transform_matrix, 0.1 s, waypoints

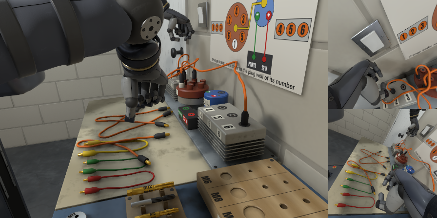R 391 -307 144, -16 7 -98, 34 94 1, 11, tips 17 28 107, 17 66 107, 6 43 74, -10 40 66, -21 39 59. L 634 164 238, 5 -9 -99, -99 -11 -4, 7, tips 18 -31 106, 18 -63 108, 6 -44 75, -10 -40 66, -22 -39 59. Base. Camera 372 -721 321, 18 91 -37, 98 -21 -6
right matrix: -0.925 0.343 -0.161 0.391 0.337 0.939 0.066 -0.307 0.174 0.007 -0.985 0.144; gripper: 0.011; thumb: 0.017 0.028 0.107; index: 0.017 0.066 0.107; middle: 0.006 0.043 0.074; ring: -0.010 0.040 0.066; little: -0.021 0.039 0.059
left matrix: 0.108 -0.993 0.048 0.634 -0.990 -0.112 -0.091 0.164 0.096 -0.037 -0.995 0.238; gripper: 0.007; thumb: 0.018 -0.031 0.106; index: 0.018 -0.063 0.108; middle: 0.006 -0.044 0.075; ring: -0.010 -0.040 0.066; little: -0.022 -0.039 0.059
base: 0.000 0.000 0.000

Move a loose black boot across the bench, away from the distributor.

right matrix: -0.921 0.353 -0.162 0.391 0.347 0.936 0.065 -0.307 0.175 0.003 -0.985 0.143; index: 0.017 0.065 0.107; little: -0.021 0.040 0.058
left matrix: 0.113 -0.992 0.052 0.578 -0.989 -0.117 -0.089 0.167 0.094 -0.042 -0.995 0.254; middle: 0.006 -0.043 0.075; little: -0.021 -0.040 0.059
